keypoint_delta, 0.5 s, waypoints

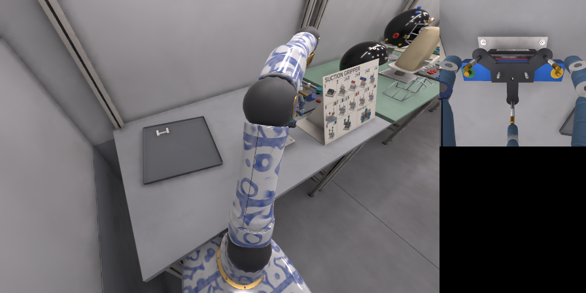R 249 391 550, 0 100 1, -100 0 0, 142, tips 0 -81 147, 70 41 147, -70 40 147. Base. Head -30 47. Camera 554, 0 73 68, 100 0 0

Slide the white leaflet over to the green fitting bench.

R500481500501500501501500501t500499499i500500500m499500500 B500500500
